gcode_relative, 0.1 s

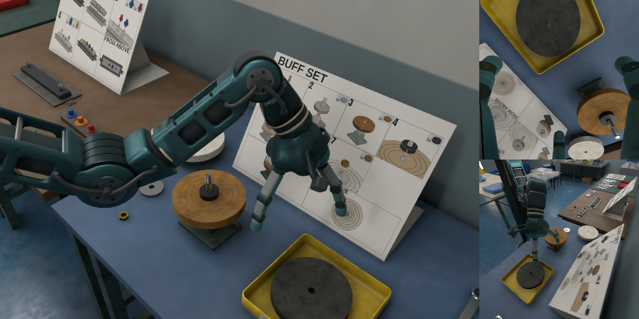R 651 -60 185, 1 0 -100, -82 58 0, 148, tips 0 -86 152, 74 42 152, -74 43 152. Base. Camera 384 -525 726, 26 71 -65, 94 -33 2

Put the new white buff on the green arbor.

G91 G1 X-4.6 Y22.9 Z0.1 A0.0 B0.1 C1.7 S147.8
